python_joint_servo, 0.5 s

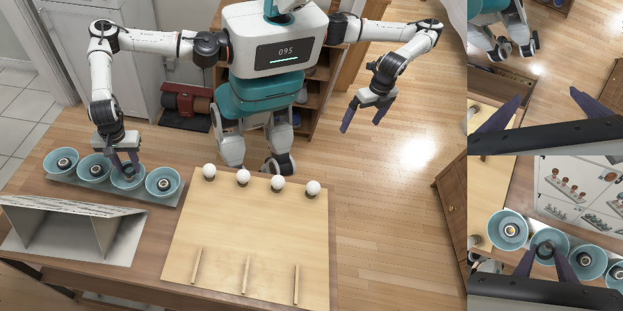R joints 67 111 -74 108 -83 83 14, 260 -571 118, 0 1 -100, -29 -96 -1, 44. L joints 99 65 -89 129 -81 94 -115, 344 250 163, 0 0 -100, 0 100 0, 128. Torso joints 307. Base. Camera 893 -443 935, -57 22 -79, 32 95 3
right.servo_j([1.175, 1.946, -1.291, 1.878, -1.453, 1.442, 0.237])
right.gripper.move(0.044)
left.servo_j([1.729, 1.128, -1.559, 2.254, -1.420, 1.646, -2.007])
left.gripper.move(0.128)
torso.move(0.307)
base.move(0.000, 0.000, 0.000)

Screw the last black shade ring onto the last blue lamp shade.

right.servo_j([1.152, 1.947, -1.350, 1.856, -1.474, 1.365, 0.190])
right.gripper.move(0.034)
